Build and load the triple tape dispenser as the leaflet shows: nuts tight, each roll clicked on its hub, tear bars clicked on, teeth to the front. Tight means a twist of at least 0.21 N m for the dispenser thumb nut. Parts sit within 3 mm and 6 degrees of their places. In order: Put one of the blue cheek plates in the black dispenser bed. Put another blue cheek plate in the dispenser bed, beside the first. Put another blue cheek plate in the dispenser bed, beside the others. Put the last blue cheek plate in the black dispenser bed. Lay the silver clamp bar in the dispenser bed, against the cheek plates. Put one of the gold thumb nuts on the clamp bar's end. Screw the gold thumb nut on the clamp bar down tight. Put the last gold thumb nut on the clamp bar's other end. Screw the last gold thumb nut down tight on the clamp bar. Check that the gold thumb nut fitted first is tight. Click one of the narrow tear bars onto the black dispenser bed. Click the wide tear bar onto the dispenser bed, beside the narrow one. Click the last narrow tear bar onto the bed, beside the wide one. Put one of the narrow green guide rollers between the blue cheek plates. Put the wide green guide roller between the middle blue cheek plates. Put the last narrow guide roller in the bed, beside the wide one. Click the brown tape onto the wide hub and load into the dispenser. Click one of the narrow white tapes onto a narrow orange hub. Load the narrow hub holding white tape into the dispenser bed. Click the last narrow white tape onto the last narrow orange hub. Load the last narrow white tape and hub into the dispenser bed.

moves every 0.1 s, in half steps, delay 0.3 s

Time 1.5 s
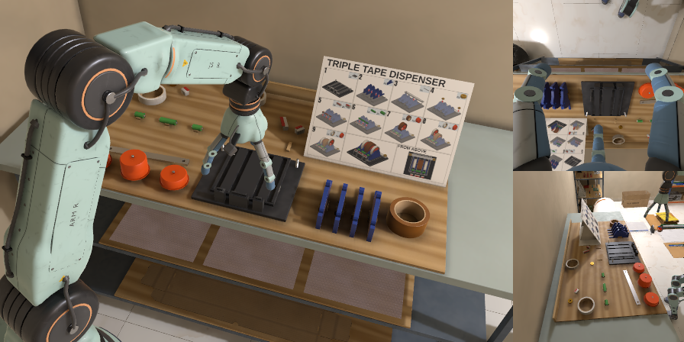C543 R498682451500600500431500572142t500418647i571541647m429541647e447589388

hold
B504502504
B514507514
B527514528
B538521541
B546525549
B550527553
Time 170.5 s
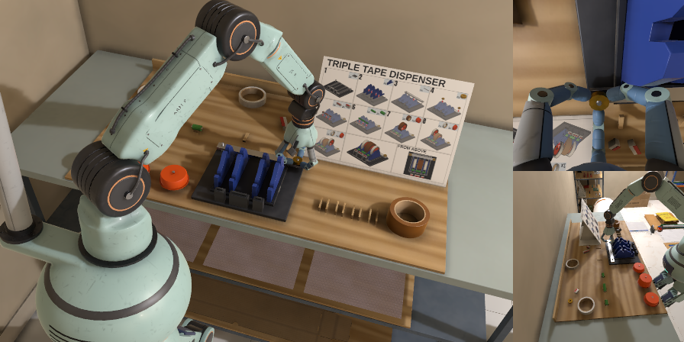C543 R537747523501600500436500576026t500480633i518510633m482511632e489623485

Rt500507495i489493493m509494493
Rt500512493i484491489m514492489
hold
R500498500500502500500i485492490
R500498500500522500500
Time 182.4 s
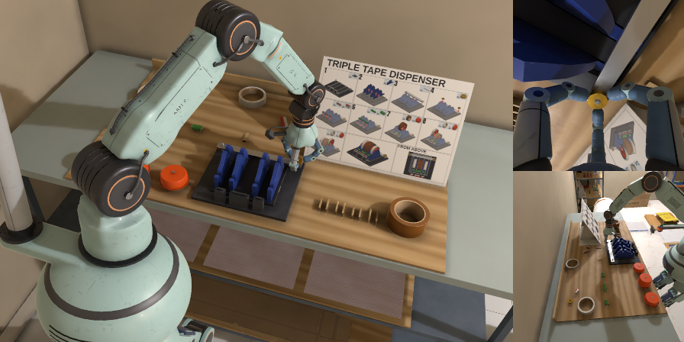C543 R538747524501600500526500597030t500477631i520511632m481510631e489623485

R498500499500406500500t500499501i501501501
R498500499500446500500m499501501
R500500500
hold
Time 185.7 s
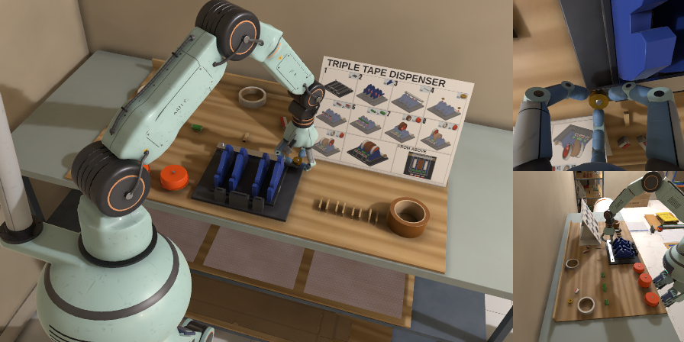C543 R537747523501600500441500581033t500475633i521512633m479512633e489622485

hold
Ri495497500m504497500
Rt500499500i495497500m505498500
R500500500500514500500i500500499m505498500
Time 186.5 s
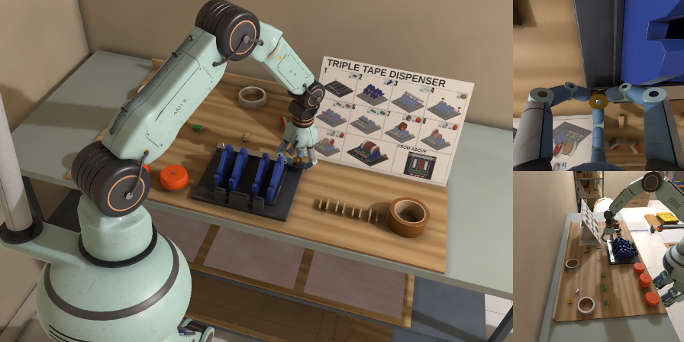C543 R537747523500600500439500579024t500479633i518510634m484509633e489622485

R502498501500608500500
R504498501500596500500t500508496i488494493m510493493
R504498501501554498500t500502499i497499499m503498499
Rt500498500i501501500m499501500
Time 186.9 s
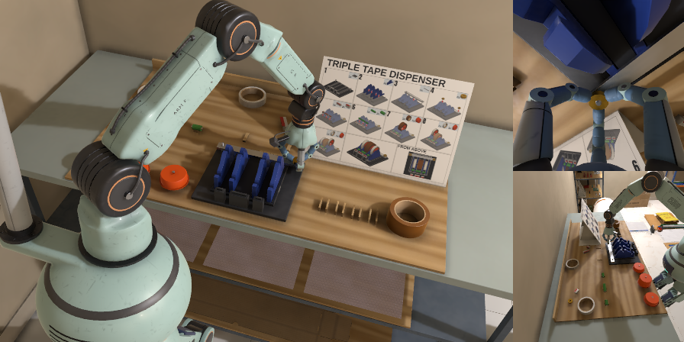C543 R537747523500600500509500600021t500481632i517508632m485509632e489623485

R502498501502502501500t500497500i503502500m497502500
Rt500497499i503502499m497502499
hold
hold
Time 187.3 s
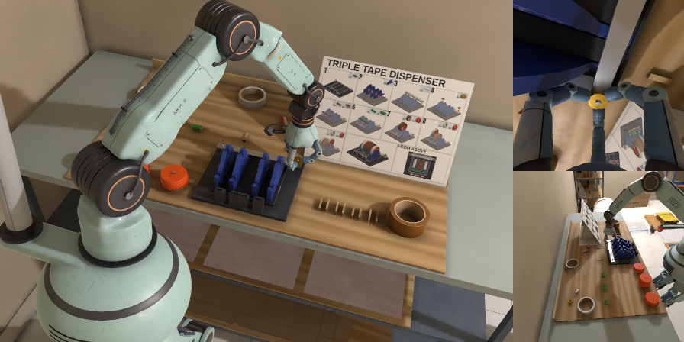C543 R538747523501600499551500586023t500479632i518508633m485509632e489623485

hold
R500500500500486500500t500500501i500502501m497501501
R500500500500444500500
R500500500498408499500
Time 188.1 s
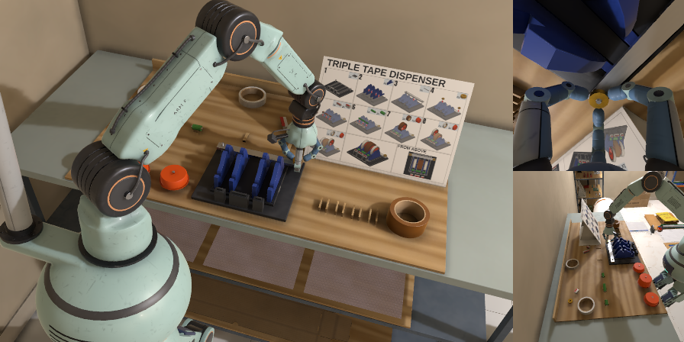C543 R538747523501600500505500600032t500476632i521512633m479512632e489623485

R500500500500444500500
hold
hold
Rt500505500i496498500m504498500
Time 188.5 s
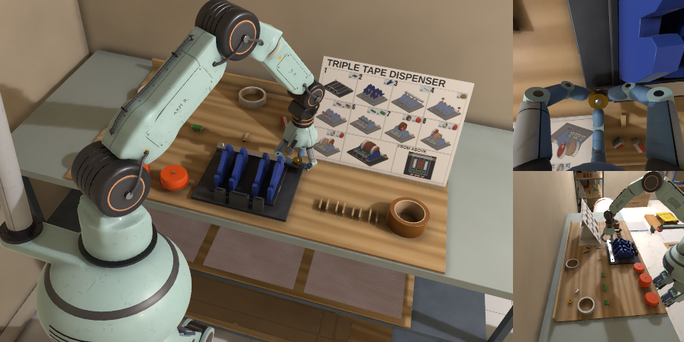C543 R537747523500600500437500578033t500475632i521512633m479512632e489622485

hold
Rt500505500i495498500m504498500
Rt500503500i499500500m504498500
Rt500498500m504498500
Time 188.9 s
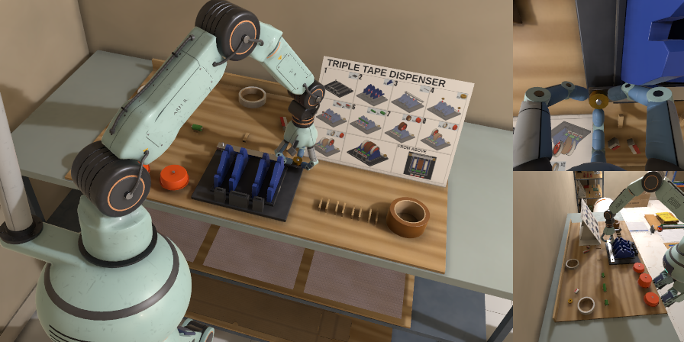C543 R537747523501600500435500576029t500477632i519511633m481511632e489622485

Rt500502499i495497497m504497498
Rt500506496i488493492m509494493
Rt500507496m509494493
R500500500500514500500t500507495i488493492m511494492
R500500500500554500500
R500498500500592500500t500507496
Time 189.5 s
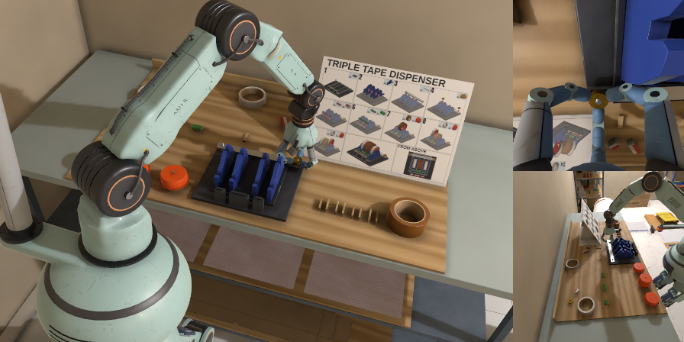C543 R537747523501600500435500576023t500480632i517510633m484509632e489622485

R501498498500606500500t500508495i487492491m511493492
R501498498500608500500t500510494i486492490m513492490
R501498498500610500500t500511493i484491488m515491489
R502498501502596501500t500507496i489493493m510494493
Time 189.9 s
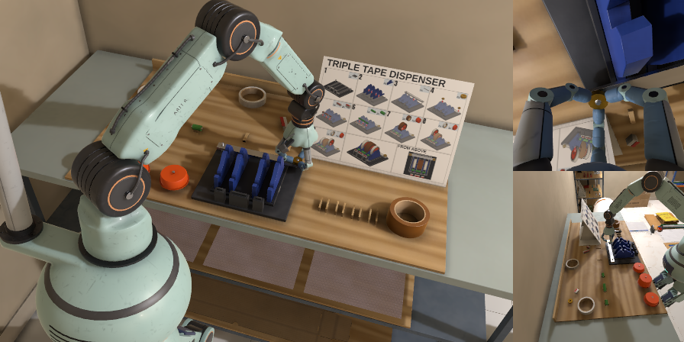C543 R537747523501600500469500595021t500481631i516509632m485509631e489623485

R500498500502556501500t500502499i497498499m502498499
R500498500t500498500i501501500m498501500
Rt500496500i503502500m497502500
Rt500496500i503502500m497502500
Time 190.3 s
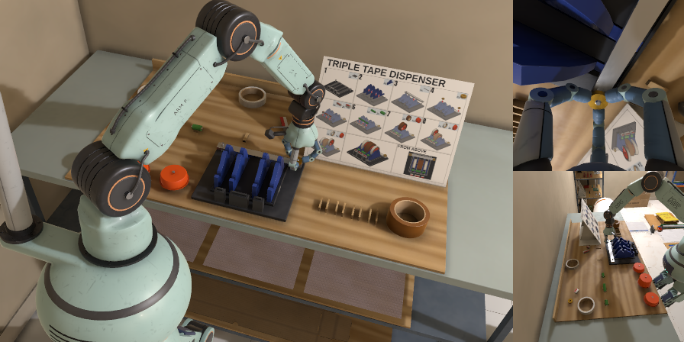C543 R538747523500600500544500590021t500481631i516509632m485509631e489623485

hold
Rt500499500i502501500m497501500
Ri502501500m498501500
R500500500500486500500t500500501
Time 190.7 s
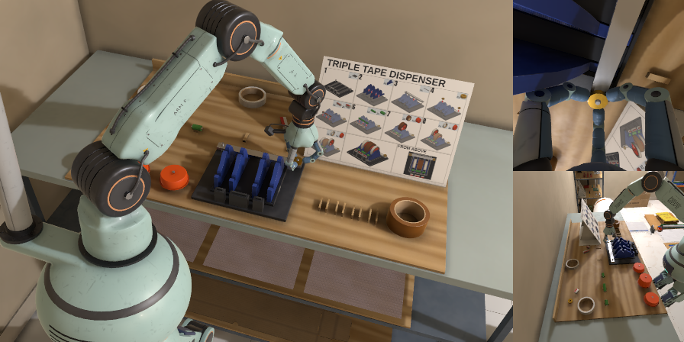C543 R538747524500600500551500586027t500477632i518511632m482511632e489623485

R500500500500446500500m499501501
R500500500498410499500
R498500499498392499500
R498500499500392500500m499500500
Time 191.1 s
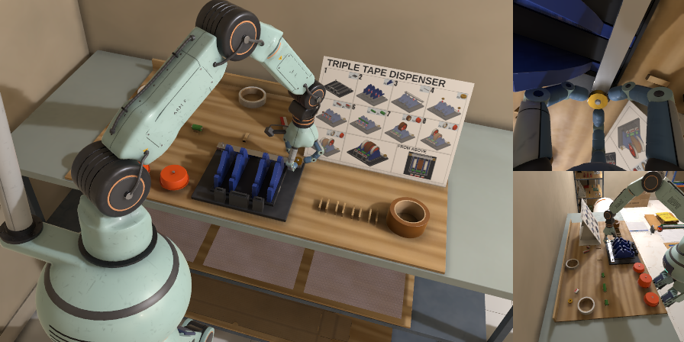C543 R538747523500600500543500590032t500476632i521512632m480512632e489623485

R498500499500392500500
R500500500500404500500
R500500500500446500500
R500500500
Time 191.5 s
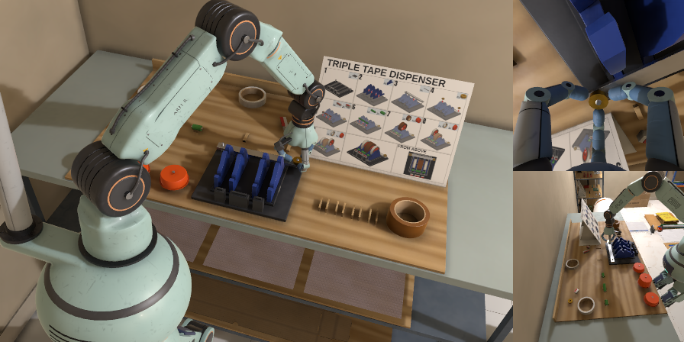C543 R537747523500600500465500594033t500476633i521512632m479512633e489622485

hold
Rt500505500i496497500m504498500
hold
Rt500505500i496498500m504498500
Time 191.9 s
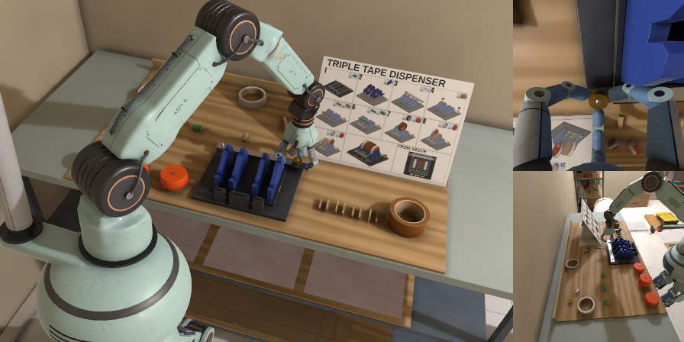C543 R537747523500600500435500576033t500476633i521512632m479512633e489622485

Rt500499500i496498500m504497500
R500500500500514500500i500501500m504497500
R500500500500554500500t500500499i499499499m501499499
R502502501500590500500t500506497i492496495m507496495
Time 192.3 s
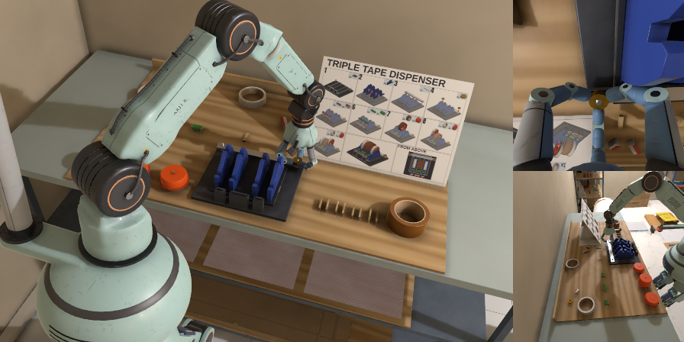C543 R537747523500600500436500576025t500480633i518510633m482510633e489622485

R502502501500606500500t500511494i485492490m513492490
R502500501500608500500t500513492i481490487m516490487
R503498499502610501500i482491487
R504498499503594499500
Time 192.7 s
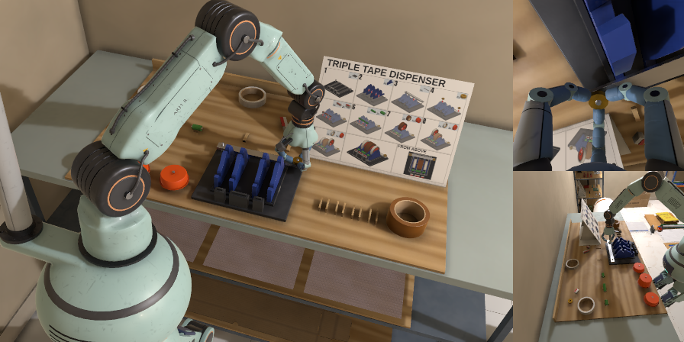C543 R537747523500600500478500598023t500480632i518509632m485510632e489623485

R504498499500554500500i483493488
R503498499500518500500m515490489
Ri482494488
hold
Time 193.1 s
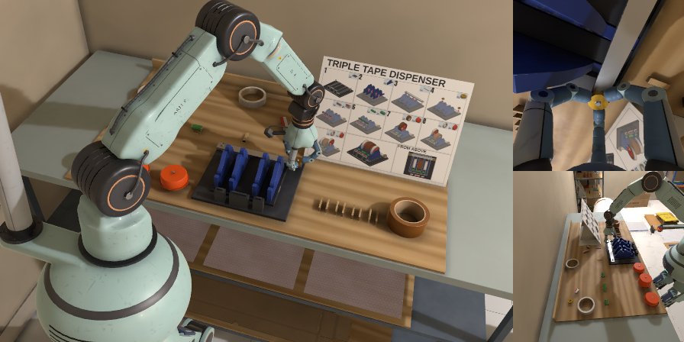C543 R537747523500600500549500587021t500481631i517507632m485510631e489623485

R504498501500498500500t500507496i488496493m510493493
Rt500502499i497498499m503498499
Rt500499500i501500500m499501500
R503498499t500497500i503501500m497502500
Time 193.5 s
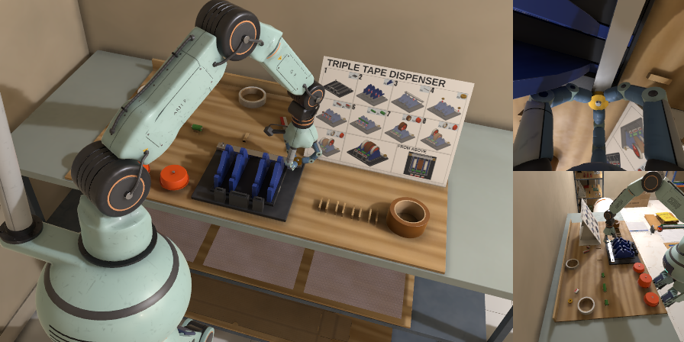C543 R537747523500600500552500586021t500481631i517508632m485510631e489623485

Rt500496499i503502499m497502499
hold
hold
Rt500501500
R500500500500486500500t500500501i500501501m498501501
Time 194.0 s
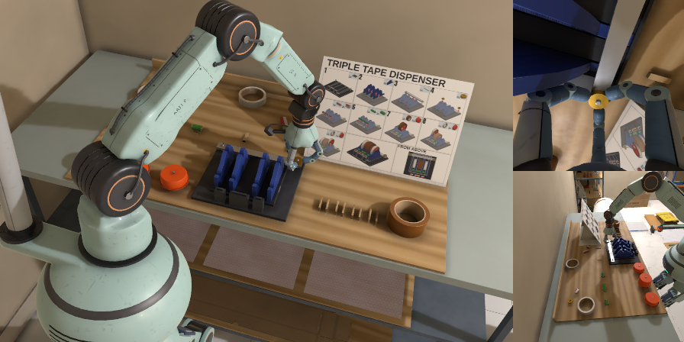C543 R538747523500600500551500586027t500478632i520509632m483511632e489623485

R500500500500444500500i500502501
R499500502500408500500t500499501m498501501
R499500502500394500500m498500501
R498502499500392500500i500501500
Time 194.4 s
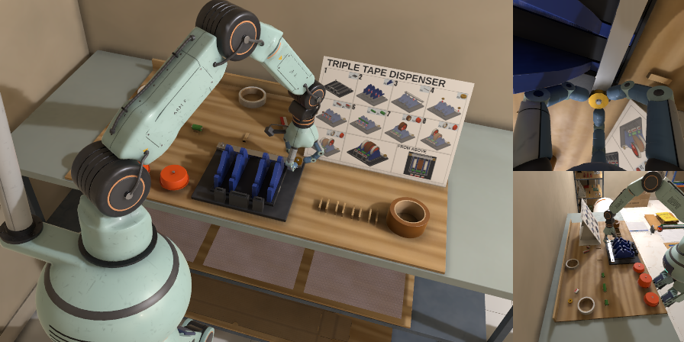C543 R538747523500600500548500588030t500477631i521510632m482512631e489623485

R498502499500390500500
R498500499500404500500
R499500502500446500500
hold
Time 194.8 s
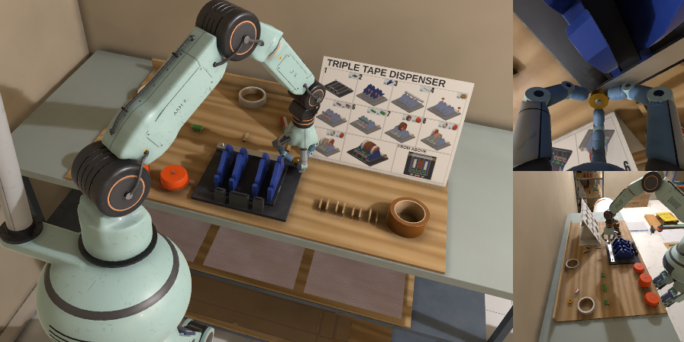C543 R537747523500600500475500597032t500476632i521511632m479512632e489623485

R500500500500498500500
Rt500505500i496498500m504498500
hold
Ri496498500m504498500
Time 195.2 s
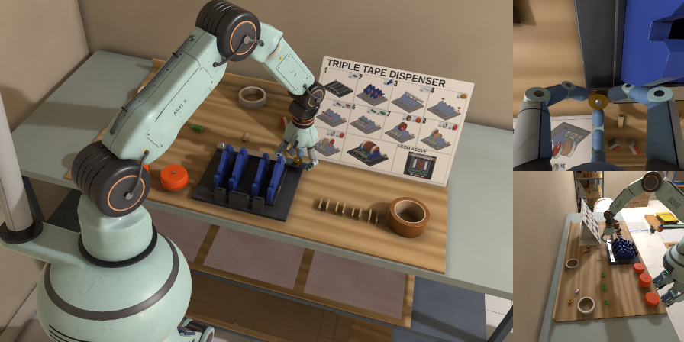C543 R537747523500600500436500576033t500476632i521512632m479512633e489623485

Rt500503500i496498500m504497500
R500500500500514500500t500498500i500501500m504497500
R500500500500554500500t500502498i495497497m505497497
R502500501500592500500t500507495i489494492m511494492
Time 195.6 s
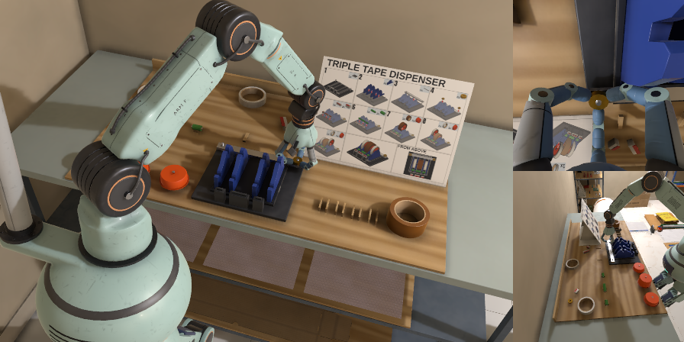C543 R537747523500600500435500576025t500480633i518510633m482510633e489623485

R502500501500608500500t500513492i483490487m516491487
R503500499500610500500
R502498501500608500500
R502498501500596500500t500507496i489494493m509494493
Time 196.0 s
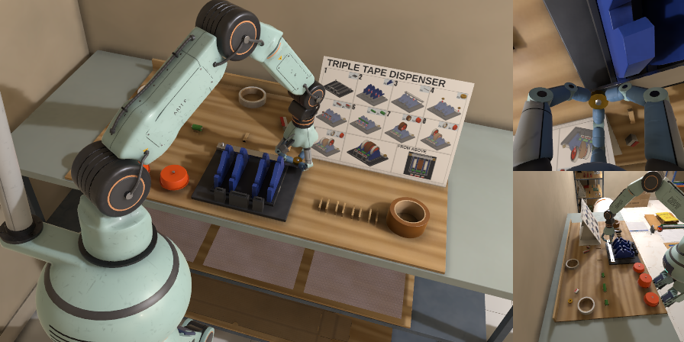C543 R537747523500600500468500595023t500480632i517509632m485509632e489623485

R502498501500554500500t500502499i497499499m502499499
Rt500498500i501501500m499501500
Rt500497500i503502500m497502500
Rt500497500m497502500
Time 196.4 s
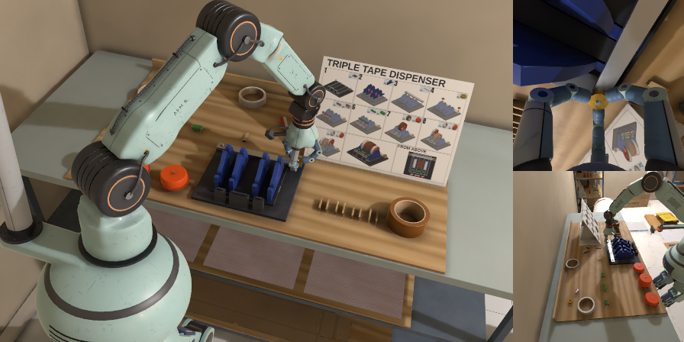C543 R538747523500600500544500590021t500481631i517509632m486508631e489623485

R500500500500500500500
Rt500499499
Rm497502500
Rt500500501i501501500
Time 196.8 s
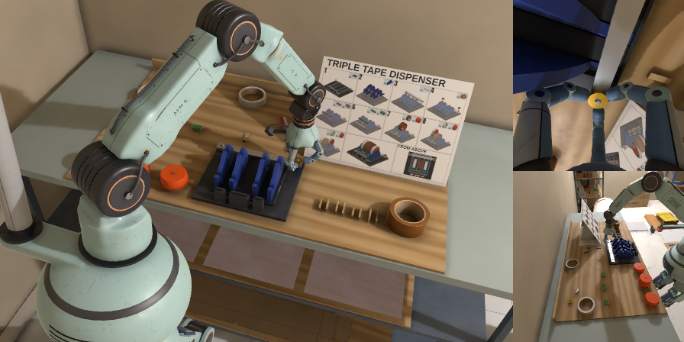C543 R538747523500600500551500586027t500477632i520510632m483510632e489623485

Rt500500501
R500500500500486500500i501501501
R499500502500446500500m499500501
R499500502500408500500t500499500
